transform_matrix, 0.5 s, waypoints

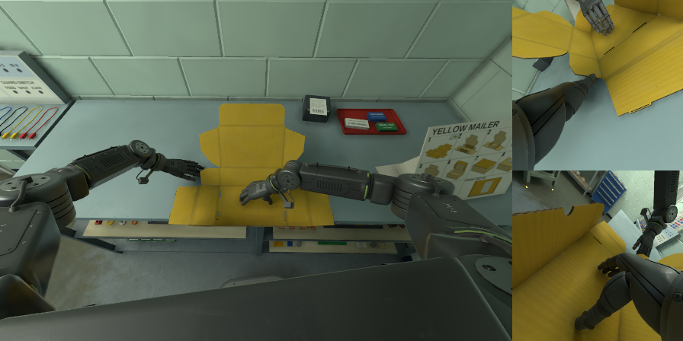R 408 -44 813, 1 3 -100, 12 99 3, 81, tips 13 -11 102, 18 89 104, 4 90 105, -11 90 102, -24 87 86. L 546 233 799, -1 2 -100, -12 99 2, 23, tips 46 -88 62, 22 -121 82, 3 -126 89, -15 -121 82, -33 -103 72. Base. Head -7 56. Camera 123 -8 1459, 55 -7 -83, -12 -99 0
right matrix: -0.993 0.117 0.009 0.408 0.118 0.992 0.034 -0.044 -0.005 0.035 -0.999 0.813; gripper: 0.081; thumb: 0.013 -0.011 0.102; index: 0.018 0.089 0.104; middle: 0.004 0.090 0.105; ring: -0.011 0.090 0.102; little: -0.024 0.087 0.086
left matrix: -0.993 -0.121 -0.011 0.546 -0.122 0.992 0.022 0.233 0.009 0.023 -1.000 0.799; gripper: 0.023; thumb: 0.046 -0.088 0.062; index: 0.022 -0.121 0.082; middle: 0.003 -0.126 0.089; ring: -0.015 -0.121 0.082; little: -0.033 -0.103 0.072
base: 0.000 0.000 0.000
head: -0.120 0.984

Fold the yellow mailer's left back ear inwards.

right matrix: -0.994 0.112 -0.001 0.406 0.111 0.993 0.025 -0.046 0.004 0.025 -1.000 0.804; gripper: 0.073; thumb: 0.012 -0.007 0.103; middle: 0.005 0.080 0.107; little: -0.024 0.088 0.086
left matrix: -0.979 -0.204 -0.009 0.516 -0.204 0.978 0.044 0.220 0.000 0.044 -0.999 0.799; gripper: 0.022; thumb: 0.047 -0.088 0.062; index: 0.022 -0.121 0.081; middle: 0.003 -0.127 0.087; ring: -0.015 -0.122 0.082
